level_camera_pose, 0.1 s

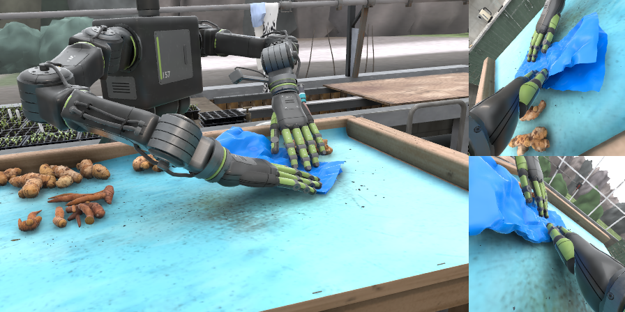R 35 318 660, 20 96 18, 91 -25 34, 30, tips 56 104 74, 27 142 98, 4 155 100, -17 146 96, -40 123 85. L 98 284 855, -1 100 7, -19 -7 98, 31, tips 54 -102 77, 26 -142 99, 4 -155 100, -17 -143 100, -39 -123 85. Camera 1181, -1 31 95, 100 5 0
R509580415520596518591475534030t500500500i500500500m500500500r500500500l500500500 L525571464499600507481493598031t500500500i500500500m500500500r500500500l500500500

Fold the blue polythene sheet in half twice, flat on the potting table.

R509580415519597517591476534029i500500501m501499502r500501498 L524571464499600508481492598030t500500501i501501501m500501502l500501501
